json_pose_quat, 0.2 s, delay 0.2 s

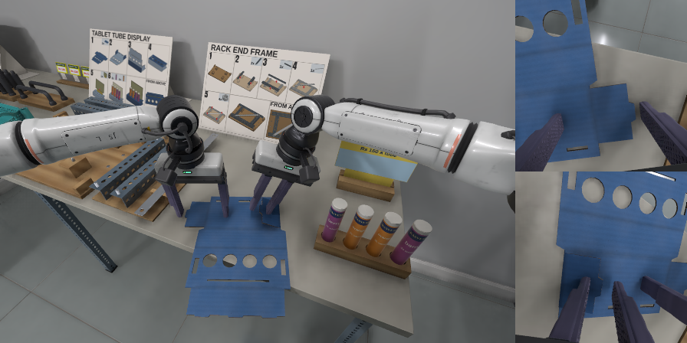R 508 89 36, -7 33 -94, -19 92 33, 30. L 479 231 14, 1 -1 -100, -20 98 -2, 103. Base. Camera 150 19 473, 73 16 -67, 22 -98 0
{"right": {"position": [0.508, 0.089, 0.036], "rotation": [0.017, 0.100, -0.980, -0.168], "gripper": 0.030}, "left": {"position": [0.479, 0.231, 0.014], "rotation": [0.004, -0.103, 0.995, -0.007], "gripper": 0.103}, "base": [0.000, 0.000, 0.000]}

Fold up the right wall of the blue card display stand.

{"right": {"position": [0.508, 0.094, 0.022], "rotation": [0.019, 0.099, -0.980, -0.174]}, "left": {"position": [0.478, 0.231, 0.005], "rotation": [-0.001, -0.104, 0.995, 0.003], "gripper": 0.104}}
